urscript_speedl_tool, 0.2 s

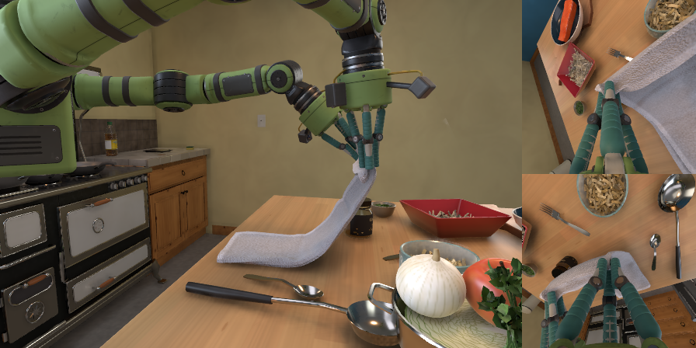R 182 67 570, 12 99 3, -26 6 -96, 7. L 209 67 709, 69 70 -14, -41 23 -88, 7. Camera 271, 0 15 99, 100 0 0

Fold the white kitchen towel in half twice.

speedl(in_tool([0.028, -0.011, -0.049, -0.03, 0.00, -0.06]), a=5) # right
rq_move(244) # right
speedl(in_tool([0.040, -0.014, -0.025, 0.02, 0.10, -0.09]), a=5) # left
rq_move(245) # left
